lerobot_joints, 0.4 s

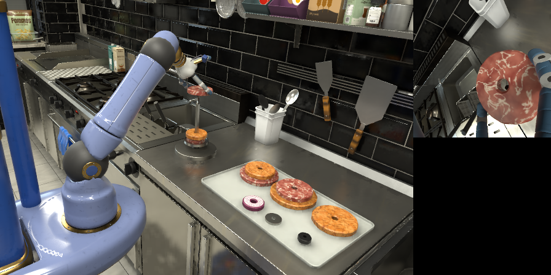R joints 6 38 64 82 -80 56 -118, 659 291 317, 75 7 -66, -64 -20 -74, 142, tips 0 -112 126, 70 37 147, -45 26 147. Torso joints 591. Base. Camera -184 -760 673, 59 69 -41, 78 -63 6
{"j1.pos": 6.2, "j2.pos": 38.1, "j3.pos": 63.8, "j4.pos": 82.0, "j5.pos": -79.9, "j6.pos": 56.3, "j7.pos": -117.7, "grip.pos": 100, "thumb_x.pos": 0.0, "thumb_y.pos": -111.8, "thumb_z.pos": 126.0, "index_x.pos": 69.8, "index_y.pos": 37.1, "index_z.pos": 147.3, "middle_x.pos": -44.7, "middle_y.pos": 25.8, "middle_z.pos": 147.4, "t1.pos": 590.6, "forward.pos": 0.0, "left.pos": 0.0, "turn_left.pos": 0.0}

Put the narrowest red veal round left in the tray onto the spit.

{"j1.pos": 3.7, "j2.pos": 38.8, "j3.pos": 63.0, "j4.pos": 80.4, "j5.pos": -80.4, "j6.pos": 57.2, "j7.pos": -117.2, "grip.pos": 92, "thumb_x.pos": 0.0, "thumb_y.pos": -112.1, "thumb_z.pos": 125.6, "index_x.pos": 46.2, "index_y.pos": 30.2, "index_z.pos": 152.6, "middle_x.pos": -20.7, "middle_y.pos": 23.5, "middle_z.pos": 144.1, "t1.pos": 590.7, "forward.pos": 0.1, "left.pos": 0.0, "turn_left.pos": 0.0}
